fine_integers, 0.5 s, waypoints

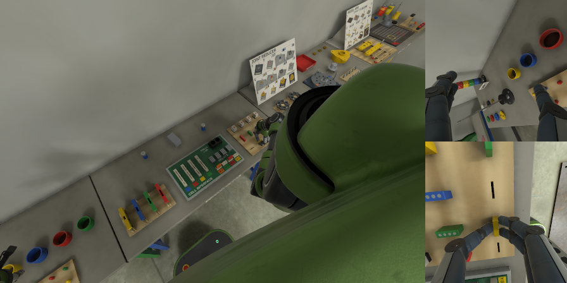R 381 -609 35, -6 0 -100, -100 -1 6, 6, tips 0 -13 146, 12 11 147, -12 11 147. L 473 510 248, 63 47 -62, -50 -37 -78, 126, tips 0 75 145, 12 -74 147, -12 -74 147. Base. Head -37 57. Camera 88 -43 927, 43 -33 -84, -60 -80 0
38123,-60876,3519,22033,-21763,-687,631,0,-1260,14571,1151,1107,14695,-1152,1057,14707,47293,51044,24820,-20466,10285,-4939,12610,0,7519,14543,1152,-7405,14655,-1152,-7405,14655,0,0,0,-6479,9994

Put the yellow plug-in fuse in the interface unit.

38573,-56792,7180,21958,-21694,-826,0,0,1518,12960,1151,-1038,13556,-1151,-1194,13481,47301,51001,24833,-20465,10286,-4939,12610,0,7519,14542,1152,-7410,14652,-1151,-7410,14652,-2,2,2,-6454,10001
